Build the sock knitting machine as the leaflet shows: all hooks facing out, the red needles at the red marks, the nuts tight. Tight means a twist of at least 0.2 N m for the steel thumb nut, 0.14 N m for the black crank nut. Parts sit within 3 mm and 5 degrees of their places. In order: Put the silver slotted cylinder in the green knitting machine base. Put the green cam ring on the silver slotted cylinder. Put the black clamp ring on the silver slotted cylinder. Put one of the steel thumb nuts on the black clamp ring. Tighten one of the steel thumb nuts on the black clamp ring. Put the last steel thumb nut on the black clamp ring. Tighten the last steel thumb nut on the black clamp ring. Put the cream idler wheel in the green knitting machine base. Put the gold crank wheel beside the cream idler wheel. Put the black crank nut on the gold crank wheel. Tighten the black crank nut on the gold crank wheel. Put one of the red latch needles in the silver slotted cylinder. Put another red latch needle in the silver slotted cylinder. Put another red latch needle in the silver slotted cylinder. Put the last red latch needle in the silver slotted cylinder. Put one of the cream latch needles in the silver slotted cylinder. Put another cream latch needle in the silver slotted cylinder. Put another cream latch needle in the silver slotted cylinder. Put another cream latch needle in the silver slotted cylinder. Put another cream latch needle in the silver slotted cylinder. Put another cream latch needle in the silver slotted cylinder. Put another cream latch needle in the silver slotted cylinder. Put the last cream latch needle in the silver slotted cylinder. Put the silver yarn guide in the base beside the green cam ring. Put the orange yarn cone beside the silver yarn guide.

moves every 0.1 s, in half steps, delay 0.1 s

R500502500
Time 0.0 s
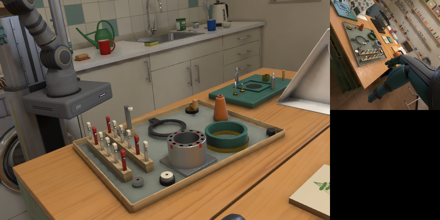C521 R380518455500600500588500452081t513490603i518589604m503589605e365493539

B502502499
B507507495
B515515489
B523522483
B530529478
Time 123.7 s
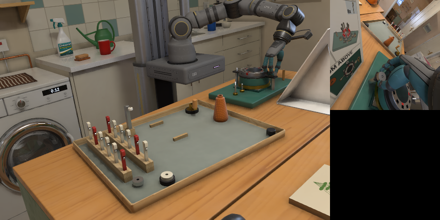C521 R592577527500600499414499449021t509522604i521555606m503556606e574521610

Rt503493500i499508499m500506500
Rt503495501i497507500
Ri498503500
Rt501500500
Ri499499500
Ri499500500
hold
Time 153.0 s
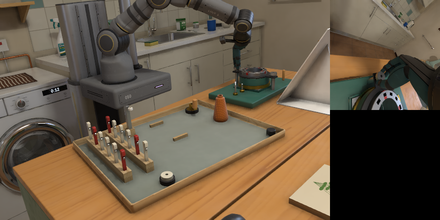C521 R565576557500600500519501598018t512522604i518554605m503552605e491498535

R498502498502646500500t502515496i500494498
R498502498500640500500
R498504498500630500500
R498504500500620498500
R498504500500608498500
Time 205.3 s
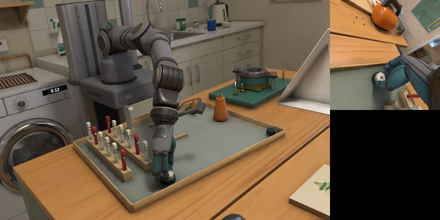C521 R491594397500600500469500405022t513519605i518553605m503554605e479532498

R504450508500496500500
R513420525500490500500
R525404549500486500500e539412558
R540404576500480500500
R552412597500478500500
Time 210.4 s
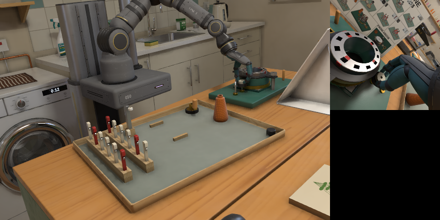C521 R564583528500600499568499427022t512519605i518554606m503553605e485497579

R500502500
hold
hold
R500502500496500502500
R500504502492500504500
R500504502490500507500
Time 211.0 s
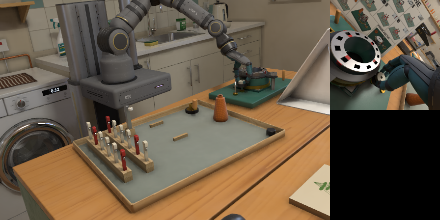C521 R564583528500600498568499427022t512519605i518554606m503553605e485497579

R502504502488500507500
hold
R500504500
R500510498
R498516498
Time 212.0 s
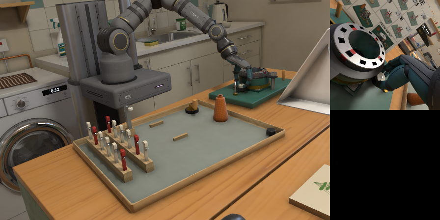C521 R564587528499600495568497427022t512519605i518554606m503553605e487500581

R498502500502500498500
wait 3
R500504498
hold
Rt501503500i500498500
Rt500501500i500501500m500500501
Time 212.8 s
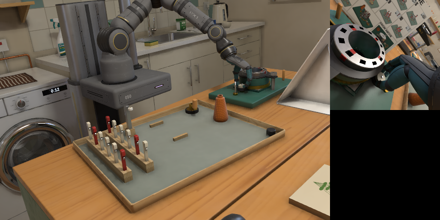C521 R564587528500600496568497427022t512518605i518554606m503552605e487500581

Rt500499500m500501500
Rt500498500i500502500m500502500
Rt500497500i500502500m500504500
Rt500497500i500503500m500504500
Rt500492500i500509500m500513501
Rm500514500
Rt501497499m500510500
Rt501502500m500502500
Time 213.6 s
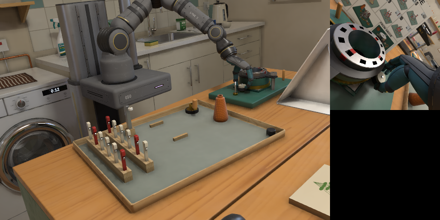C521 R564587528500600496568497427039t512511605i518563606m503564605e487500581

Rm500498500
Rt500503500
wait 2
R500478498
R498458498500502500500
R490444493500512500500
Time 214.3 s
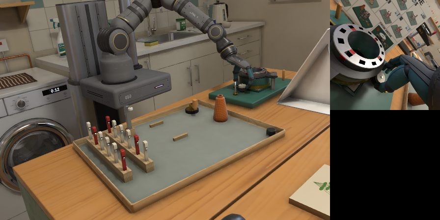C521 R564586528500600496568497427038t513514604i518565606m503565605e486500581

R475448485500524500500e475494525
R456460474500542498500e478510541
R440474465502560498500e485526549
R434486462502572498500
R432494462502578498500
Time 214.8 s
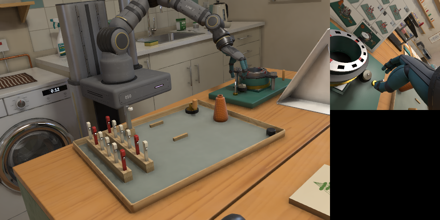C521 R557577524500600497549497413038t513514604i518565606m503565605e482499585

R434498462500580498500
R436502464500580498500i499499499
R438502463500580498500m500499500
R438502465500580498500
R440502465500580498500
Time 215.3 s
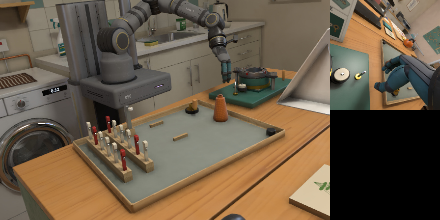C521 R544576517500600498498498400037t513514604i517564605m503565605e484507592

R440502465502580500500
R440502465502580500500t500505500i500498500m500499500
R438502467502580500500t500500501i500501500m501500500
R438502469502580500500t499500500i501500500
R438502469502580500500t500499500
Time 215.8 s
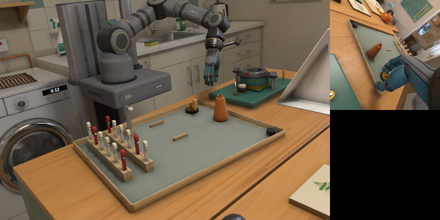C521 R533576511501600498447499415035t513516605i517563605m504564605e489513590

R438504465502580500500e538522462
R436506464500580500500
R432512462502580500500
R430518462502576500500m499500500
R440528467502564500500
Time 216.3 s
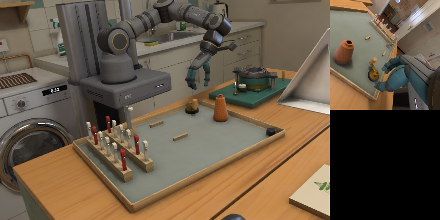C521 R520577505501600499411500455036t513515605i518563605m504564605e496516583

R456536474502548502500
R475530483
R487520491500514500500
hold
hold
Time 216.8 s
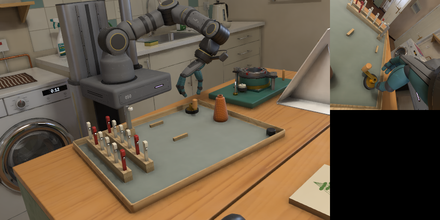C521 R513582501500600500402500479036t513515605i518563605m503564605e500519575

hold
hold
R498518496
R498534494500502502500
R498548494
R500552496
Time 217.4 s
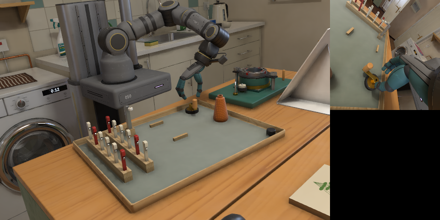C521 R513585500500600500402500480036t513515605i518563605m503564605e501520575

R500552498
R500546498
R500534498
hold
hold
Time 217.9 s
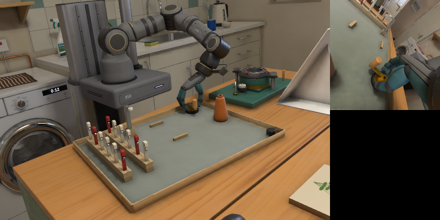C521 R513593500499600500402499481036t513515605i518563605m503564605e502524573

Rt500503500i499498500m500498500
Rt500505500i500496500m500495500
Rt500505500
Rt500505500i500496500m500495500
Rt500504500i500496500m500495500
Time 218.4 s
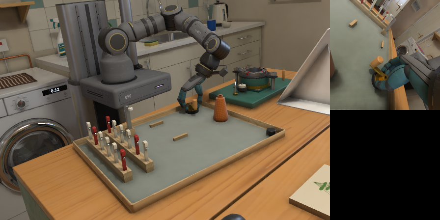C521 R513594500499600500402499481027t513520605i518560605m503560605e503524573

Rt500504500m500495500
Rt500504500i500497500m500495500
Rt500504500i500497500m500495500
Rt500505500i500496500m500495500
Rt500505500m500495500
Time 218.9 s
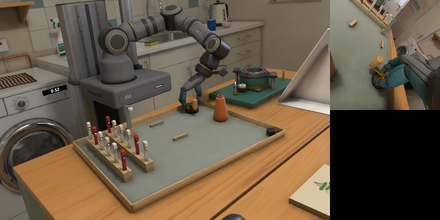C521 R513594500499600500402499481015t513526605i518555605m503552605e502524573

Rt500503500i500496501m501500500
Rt500500499i500496500
Ri500495500m500501499
Ri500494500
Ri500495500
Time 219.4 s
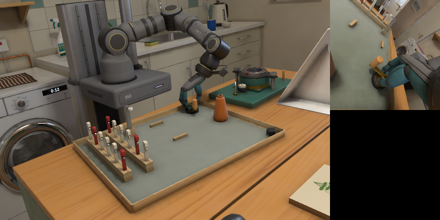C521 R513594500499600500402499481012t513526604i518549605m503553605e502524573

Rt499499500i500494500
Rt500502500i500498499m500499500
Rt500507498i499496497m500498499
Ri499495497
R500498500500498500500t501509498i499495497m500497499
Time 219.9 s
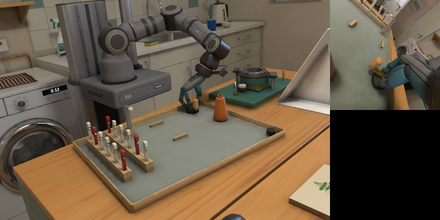C521 R513594500499600500402499481009t513527604i518544606m503552605e503524573

R498480498500490500500t501509498i500495498m500496499
R498458498500478500500t501509498e485480523
R502444500500458500500e476472537
R508440502500440500500m501496499
R514444503500428500500t501509497
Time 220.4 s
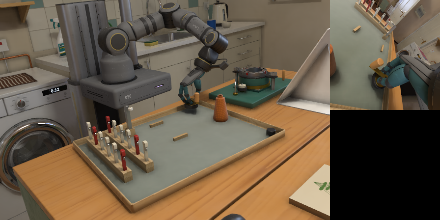C521 R513588500500600500405499468007t513528604i518543605m503552605e501522576

R518450503500422500500t501511497i499495498m501495499
R522456503500420500500t501512496i499494498m500494498
R526460503500418500500t501513496
R528464502500418500500t500511496i499494498m500493497
R530468502500418500500
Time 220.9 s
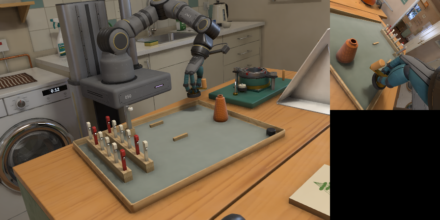C521 R517578500500600500435500424004t514530604i518543605m503551605e492513585

R530472504500420500500
R530474504500420500500
R532476506500420500500
R532478506500420500500
R533482508500420500500
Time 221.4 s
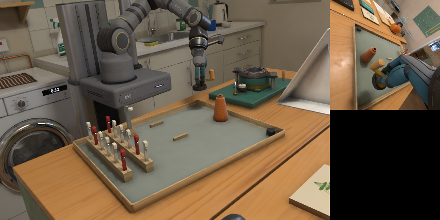C521 R523573501500600500483500401004t514530604i517542605m503551605e483502588

R533484508500420500500
R535486510500418500500
R535488510500418498500
R535490512500418498500t499511496
R535492514500420498500
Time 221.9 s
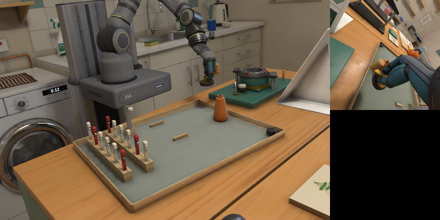C521 R530570503499600500537500407004t514530604i517542605m503551605e473487579

R535496516500420500500
R535498518502420500500
R535496518502420498500
R535492518502420498500e466482400
R535488518500420496500e480492423
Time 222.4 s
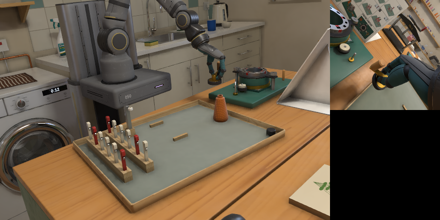C521 R536570507498600501580502440004t513530604i517542605m503551605e464477558

R535490520500420496500t498511496i500495498m501492496
R535494524500420496500
R536498526502418496500
R536502530502418498500
R538504532504418498500
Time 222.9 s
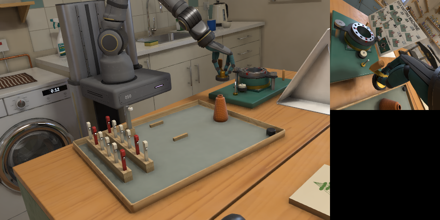C521 R543568510499600499599501489004t513530604i517542605m504551605e463476546

R538506536502418500500
R536508538502418500500
R536510540502418500500
R536512540502420500500i500496498
R532520536502432500500
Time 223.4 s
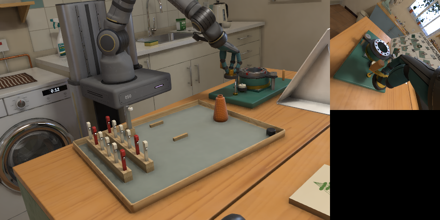C521 R550570517499600499590501543004t513530604i517542605m504551605e471481541

R526526529502446500500
R515522517502466498500
hold
R502506504
R500502502500498500500
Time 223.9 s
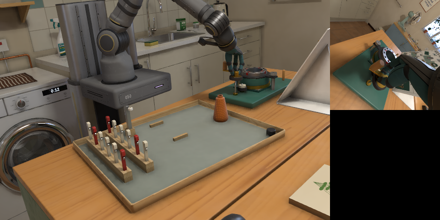C521 R554573522500600500574500567004t513530604i518542604m504551605e479486537

hold
hold
hold
R498502500500508498500
R496502502498516496500
R496500506498522494500
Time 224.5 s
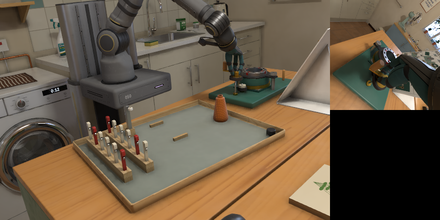C521 R554573522500600500574500567004t513530604i518542604m504551605e480486537

R496500506498524492500
R498500506500524492500
R496502504500524492500
R498500502500518494500t500512496i499497499m500491496
hold
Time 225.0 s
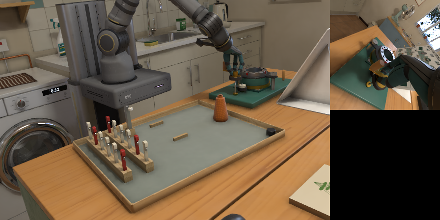C521 R554573523505600499583497555004t513530604i518542604m504551605e476483539

hold
hold
hold
R500506498500498504500
R500508498500494506500
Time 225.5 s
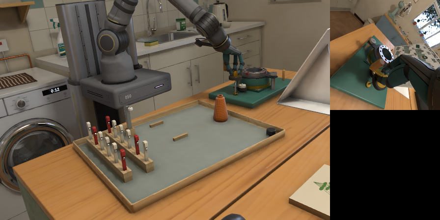C521 R554573523506600498586496551004t513530604i517543605m503551605e475483539

R500508498
R498506498
R498510500
R498516500
R500520500e512508501
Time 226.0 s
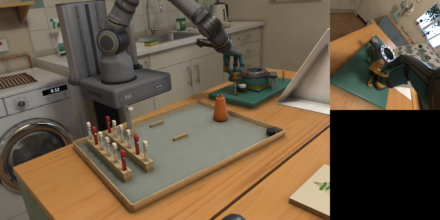C521 R554575523504600498584498554004t513530604i517543605m503551605e476483539

R500520500
R500516500
hold
hold
R500502500
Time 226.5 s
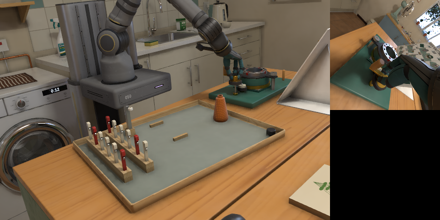C521 R554578523504600498584498553004t513530604i517543605m503551605e478485539

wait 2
R498516498502500496500
R496530496506500492500
R494540496t498511496i500495498
R496538496506500494500
R496534498
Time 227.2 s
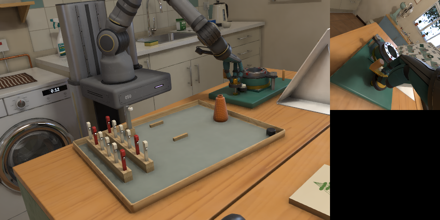C521 R554581523506600500584495553004t513530604i517543605m503551605e479486537

R498532498
hold
R498514500
hold
hold
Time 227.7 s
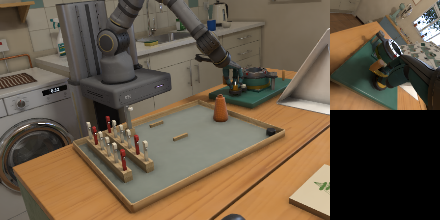C521 R554586523508600502584493554004t512530604i518543605m503551605e481488535

hold
Rt500508497i500497499m500493497
Rt500503499i500499500m500498499
Rt500499500i500501500m500501500
Ri500501500
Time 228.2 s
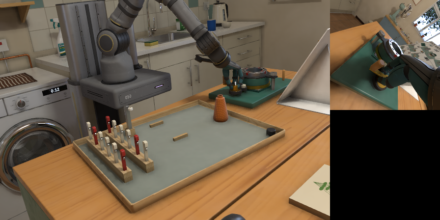C521 R554587523508600502584493554005t512530604i518543605m503552605e481488535

Rt500498500i500502500m500501500
Rt500497500i500503500m500502500
Rt500494500i500507500m500506500
Rt500487500i500516500m500511499
Rt501489501i500515501m500508500
Rt501490501i500511500m500504500
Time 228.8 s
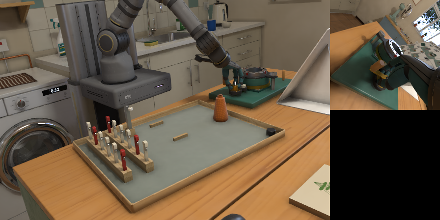C521 R554586523508600502584492553019t512523604i518551605m503559605e481488535

Rt501497500
hold
Rt500501500
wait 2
R500482500
R498460500
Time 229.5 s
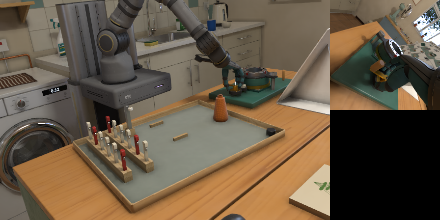C521 R554586523508600502584492553034t513516604i518562605m503563605e481488535

R498436500
R498428498
R501436482500502500500
R506452460500506500500
R512468427500514500500
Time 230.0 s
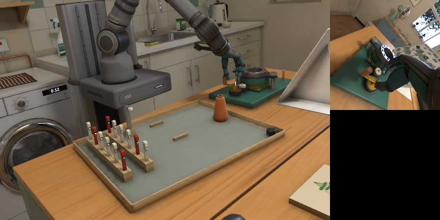C521 R553575522508600501584492553034t513516604i518562605m503563605e476484537

R516480399502522500500
R519488375502528498500
R520492361502534498500e528532462
R520496353500538496500e530536460
R522500353502540496500
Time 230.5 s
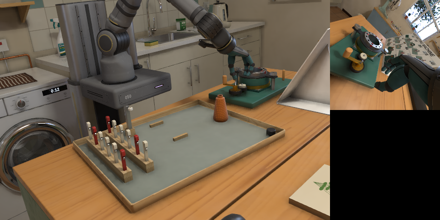C521 R557571501509600501592491539034t513516604i518562605m503563605e478487533

R520502351502542496500
R520506351502544496500
R518514353502544496500
R518524355502544496500
R518536357502542496500
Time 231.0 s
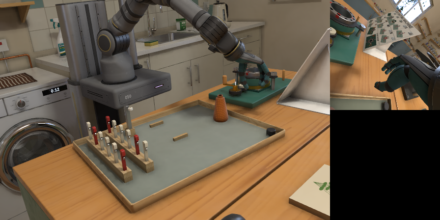C521 R560571473511599500599489512034t513516604i518562605m503563605e484496523

R516546361502538496500
R517562375500534494500
R516574393500530494500
R512578427500524496500
R508570456
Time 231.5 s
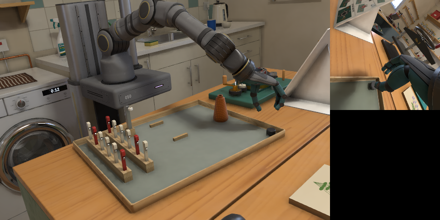C521 R563581448513599498598487488034t513516604i518562605m503563605e487514511

R503550480500510498500
hold
hold
hold
hold
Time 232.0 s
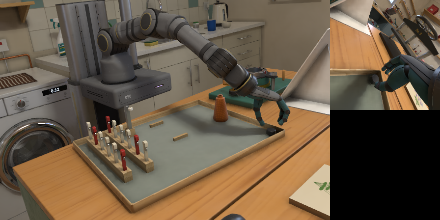C521 R564589444514599498597486482034t513516604i518562605m503563605e488523507

R500502500
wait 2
Ri500502500m501499500
Rt500494501i499508501m501492497
Rt500485501i497517501m501480482
Rt500478499i496521499m501475465
Rt500479498i496518498m501483466
hold
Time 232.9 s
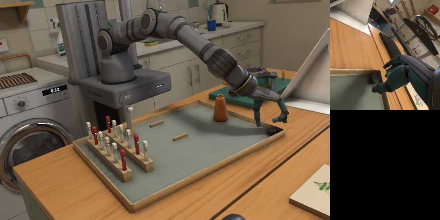C521 R564589444514599498597486482045t513503605i516579606m504543587e488523507

hold
Rm500500495
hold
Rt500506501i500494501
Rt500512501i500488501
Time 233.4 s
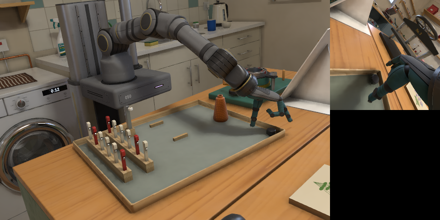C521 R564589444514599498597486482060t513489603i513588604m505537564e488523507

Rt500515501i500485501
Rt500513500i500487500
Rt500512500i500487500
Rt500513500i500489500
Rt500505500i500497500m500500499
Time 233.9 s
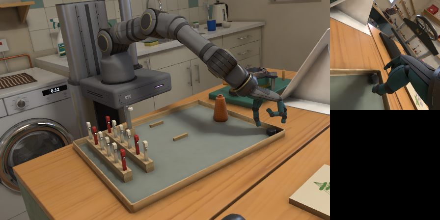C521 R564589444514599498597486482033t513507604i513569605m505537563e488523507

Rt500499500i500499500
Rt500502500i500497500
hold
Rt500505500
Rt500504499i500496499
Rt499501500i499500500
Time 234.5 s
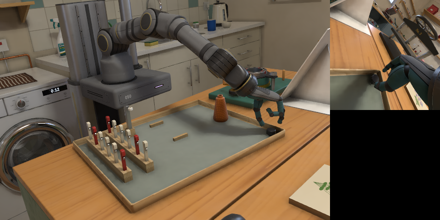C521 R564589444514599498597486482020t513516604i513561605m505536562e488523507

Rt499501500
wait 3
R498516502
R498530504
R498540504500500498500
R498540502
R500530500
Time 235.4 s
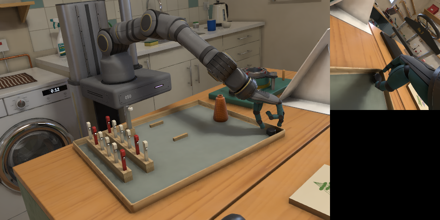C521 R564592445514599498597486482019t512517604i513562605m505536562e488524507

hold
R500508500
Rt500503500i500497500
Rt500505500i500495500
Ri500495500
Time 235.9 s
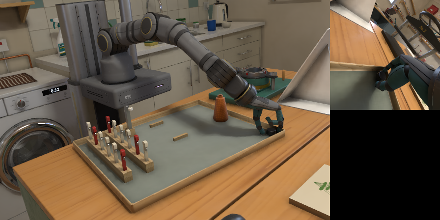C521 R564596445515599498597485482018t512518604i513561605m505536562e488525506

Rt500505500i500495500
Rt500504500i500495500
Rt500502499i500496499
Rt501506498i501493498m500500499
Rt501511497i501489497m501500497
